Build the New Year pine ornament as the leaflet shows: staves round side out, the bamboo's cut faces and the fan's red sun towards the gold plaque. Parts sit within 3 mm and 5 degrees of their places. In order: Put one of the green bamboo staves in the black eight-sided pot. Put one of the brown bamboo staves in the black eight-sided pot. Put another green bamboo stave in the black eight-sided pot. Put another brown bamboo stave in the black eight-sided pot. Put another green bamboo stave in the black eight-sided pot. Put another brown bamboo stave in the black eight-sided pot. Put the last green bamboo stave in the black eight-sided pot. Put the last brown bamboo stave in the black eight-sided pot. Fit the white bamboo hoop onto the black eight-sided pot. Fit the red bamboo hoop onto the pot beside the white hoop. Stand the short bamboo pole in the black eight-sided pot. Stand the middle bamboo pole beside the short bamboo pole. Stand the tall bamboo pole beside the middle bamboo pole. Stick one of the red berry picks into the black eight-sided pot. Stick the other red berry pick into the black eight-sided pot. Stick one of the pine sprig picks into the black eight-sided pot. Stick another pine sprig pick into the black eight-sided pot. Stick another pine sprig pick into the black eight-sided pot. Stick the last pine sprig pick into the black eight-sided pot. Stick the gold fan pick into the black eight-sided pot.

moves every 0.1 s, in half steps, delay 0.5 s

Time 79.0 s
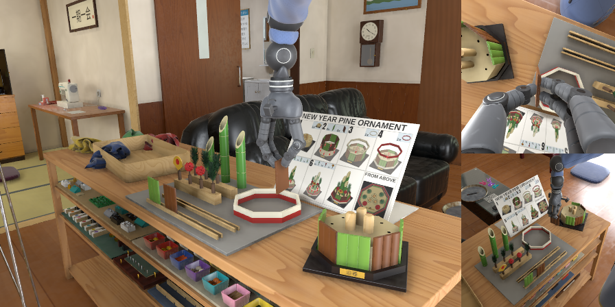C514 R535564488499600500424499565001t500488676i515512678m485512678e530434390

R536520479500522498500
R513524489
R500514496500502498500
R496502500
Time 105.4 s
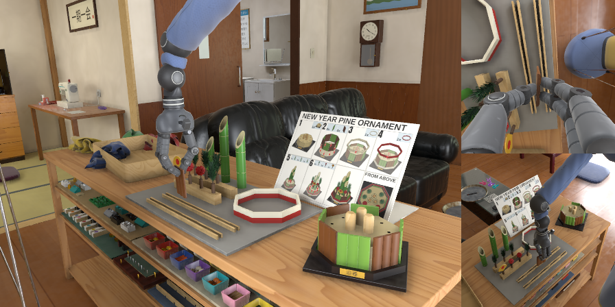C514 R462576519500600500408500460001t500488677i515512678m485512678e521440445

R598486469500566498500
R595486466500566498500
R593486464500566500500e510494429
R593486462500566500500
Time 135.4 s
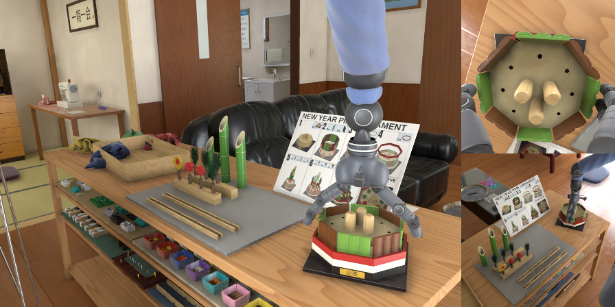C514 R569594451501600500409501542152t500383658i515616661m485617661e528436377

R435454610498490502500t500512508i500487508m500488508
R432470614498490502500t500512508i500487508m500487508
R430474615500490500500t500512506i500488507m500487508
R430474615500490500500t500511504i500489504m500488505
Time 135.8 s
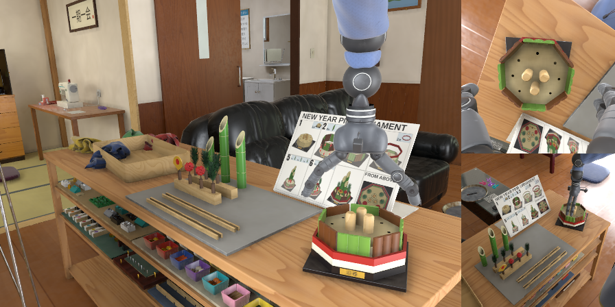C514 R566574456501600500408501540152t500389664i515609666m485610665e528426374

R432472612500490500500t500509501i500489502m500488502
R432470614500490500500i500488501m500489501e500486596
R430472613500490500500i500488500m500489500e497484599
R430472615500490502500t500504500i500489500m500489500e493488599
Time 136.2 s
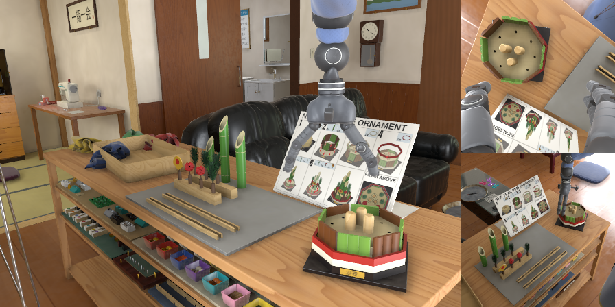C514 R553565478500600500406500534152t500404674i515595675m485596675e530424390

R430474613500490502500t500510500i500489500m500489500e490496595
R432474612500490500500t500511500i500489500m500489500e486496596
R432472612502490500500t500510500i500489500m500489500e482496594
R432472612502490500500t500508500i500489500m500489500e476496592
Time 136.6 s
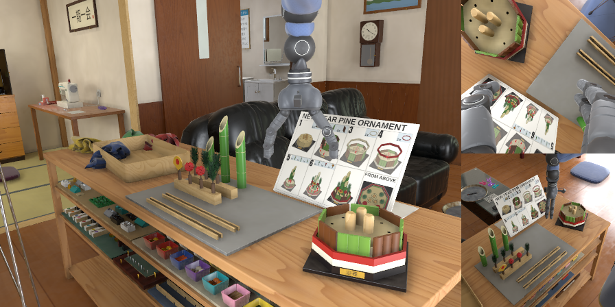C514 R541560499501600500404501528146t500414677i515583678m485583678e530423405

R432472612500490500500t500508500i500489500m500489500e472494599
R429476611500490500500t500508500i500489500m500489500e466500597
R434466616502490500500t500509500i500489500m500489500e462492598
R430474613500490500500t500509500i500489500m500489500e458498598
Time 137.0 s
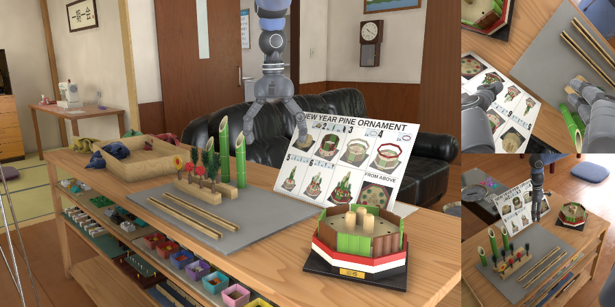C514 R524555526500600499402500520121t500424677i515567678m485568678e526420432

R432470614500490500500t500510500i500488500m500488500e451494601
R429478611500490500500t500510500i500488500m500488500e444500599
R432470612502490498500t500510500i500488500m500488500
R430472613502490498500t500509500i500495500m500495500
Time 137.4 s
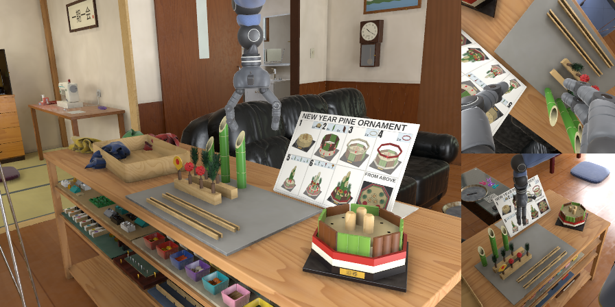C514 R510549549500600500401500513099t500434677i515555678m485555678e518419454

R430476613502490500500t500511500i500494500m500494500
R432490612500490500500t500512500m500496500
R433508608500490498500t500512500e412518598
R444548589502492498500t500502499i500497499m500497499e419536583
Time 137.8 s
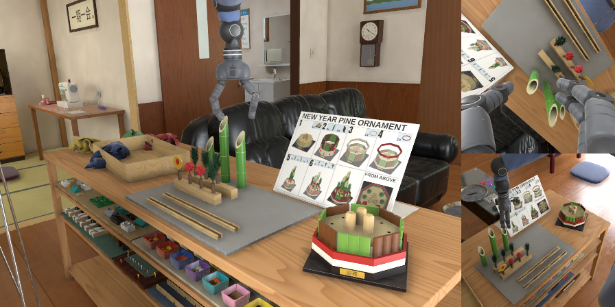C514 R496544573499600499400499505074t500445677i515541678m485542678e506418477

R460582566502494498500t500504499i500495499m500494499
R479598536i500499500m500498500
R489596513t500508499i500497499m500496499
R498568500t500502500i500502500m500502500
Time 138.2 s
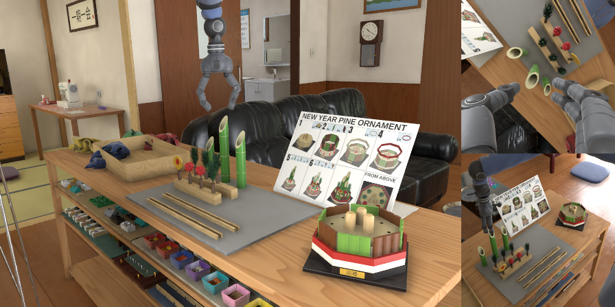C514 R482541597499600499400499498054t500458677i515535678m485535678e488420498

R498546496
R498522498t500499501
hold
hold
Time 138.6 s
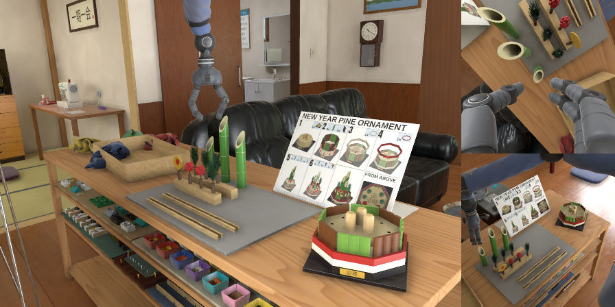C514 R475557609500600499400499494046t500463676i515531678m485531678e475433509

hold
hold
hold
R500498498
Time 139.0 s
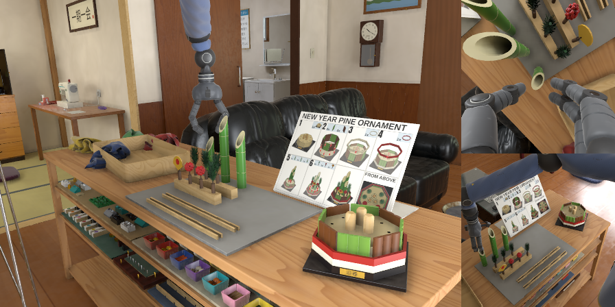C514 R475566609500600500400500494045t500465676i515533678m485532678e474437509

R500500498
hold
hold
hold
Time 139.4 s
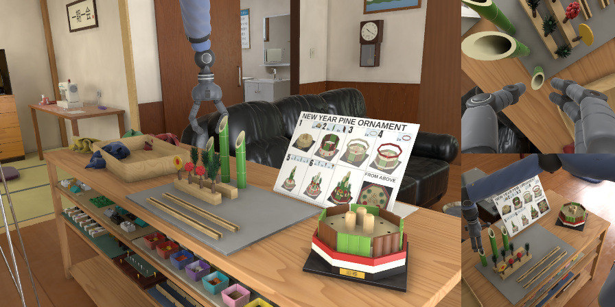C514 R475566609500600500400500494045t500465677i515533678m485533678e474437509

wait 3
R496518498
R496538498
R496554498
R498558500
R498560500502500500500
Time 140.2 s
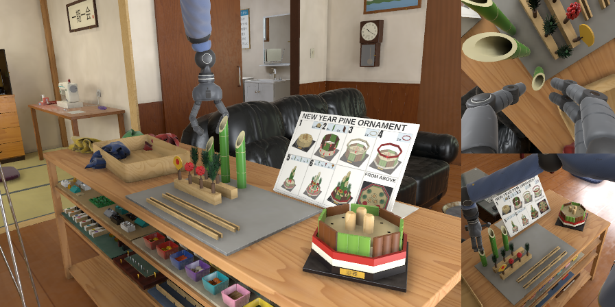C514 R475566609500600500400500494045t500465677i515533678m485533678e475437509

R496556500
R498544500
R496532500
R498516500
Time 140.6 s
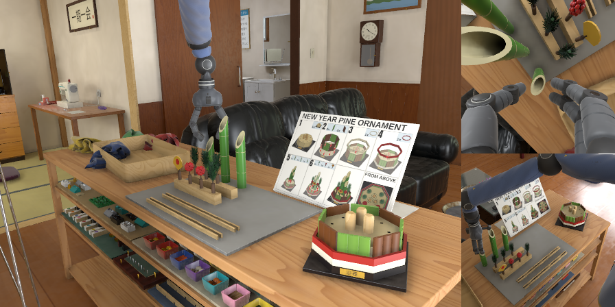C514 R475575608500600500400500494045t500465677i515533678m485533678e471444510

hold
hold
Rt500504500i500497500m500497500
Rt500505500i500496500m500496500
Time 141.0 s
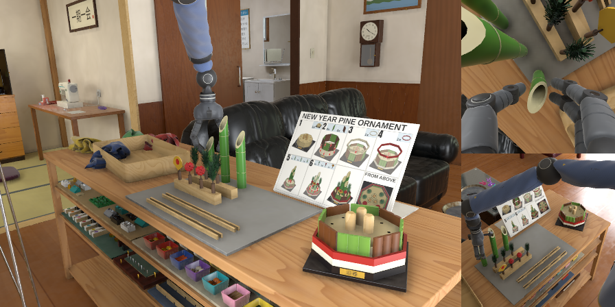C514 R475586609499600500400499494045t500465677i515533678m485533678e468452511

Rt500505500
Rt500505500i500496500m500496500
Rt500505500i500496500m500496500
Rt500505500i500496500m500496500
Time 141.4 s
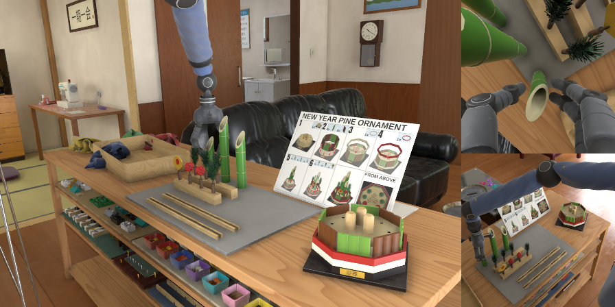C514 R475587609500600501400500494045t500465677i515533678m485533678e468452511

Rt500505500i500496500m500496500
Rt500505500i500496500m500496500
Rt500505500i500496501m500496501
Rt500499500i500501501m500500501
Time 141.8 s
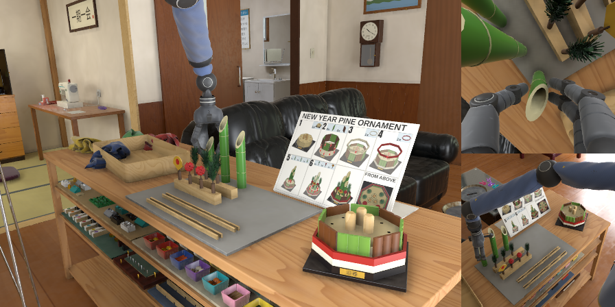C514 R475587609500600501400500494036t500470677i515529678m485529678e468452511

Rt500505498i500497499m500497499
Rt500511496i500492497m500493497
Rt500516494i500489496m500490496
hold
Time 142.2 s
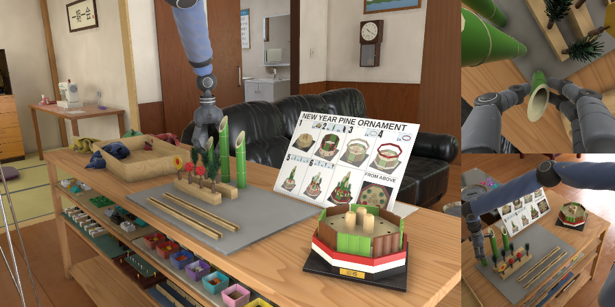C514 R475587609500600501400500494026t500476677i515525678m485525678e468452511

Ri500488497m500489497
Ri500488496
hold
R498494498
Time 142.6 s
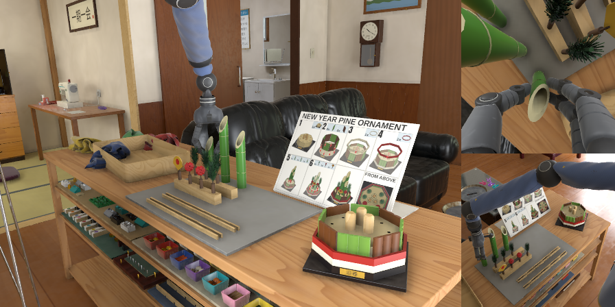C514 R475587609500600501400500494023t500478676i515524678m485523678e468452511

R498474498
R498450500
R498420502e527440492
R496396500
R498378500
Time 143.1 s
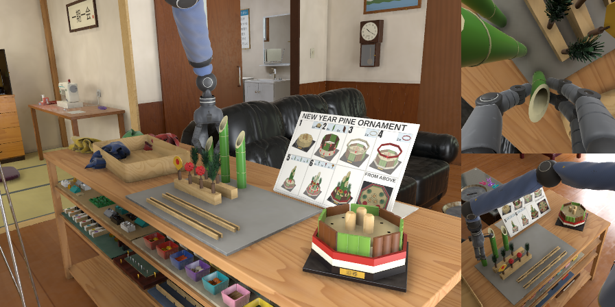C514 R475587609500600501400500494023t500478676i515524678m485523678e468452511

R500372498
R500368496
R499370488498498502500
R501382462e548414458
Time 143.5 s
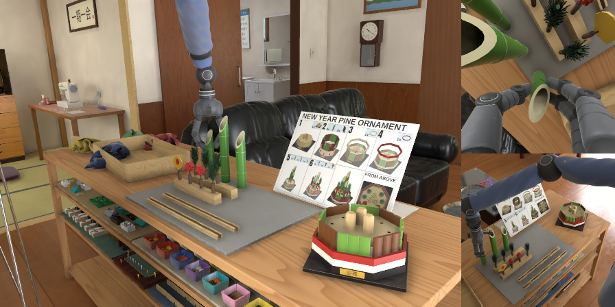C514 R475575609500600501400500494022t500478676i515524678m485523678e474440509

R506402429498496500500e565424436
R511436399498494500500e581444413
R514472380498492502500
R515498370498492502500
